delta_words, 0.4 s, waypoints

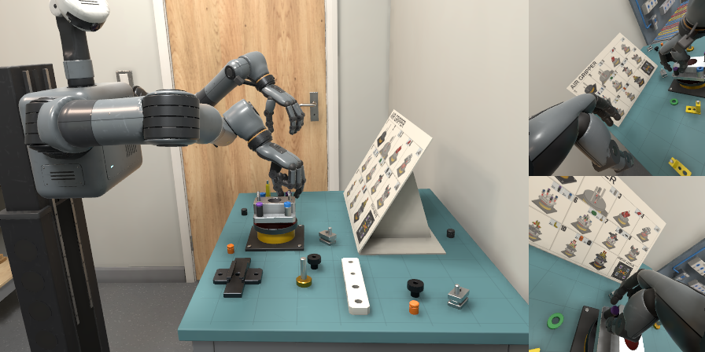R 40 357 1051, 1 100 -1, 91 -1 -42, 12, tips 17 27 123, 25 66 125, 6 44 72, -13 41 64. L 41 245 1339, 0 100 0, -86 0 50, 60, tips 17 -8 124, 27 -84 125, 6 -85 125, -16 -85 121. Base. Camera 467, -2 28 96, 100 6 0

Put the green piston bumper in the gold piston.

R up 3 open 1t500500500i500501500m500500503r500500503 L right 0 tipaway 0 close 1t500500500i501499500m500499500r500500500 B500500500
